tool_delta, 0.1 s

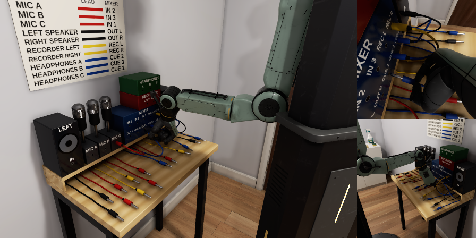R -102 489 898, -63 77 -1, 60 50 63, 0, tips 22 46 128, 26 65 130, 8 53 76, -14 51 68. Base. Camera 539, 1 39 92, 100 -2 0

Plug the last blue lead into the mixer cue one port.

R504500502500500500500t501508496i501493496m500500500r500500500 B500500500
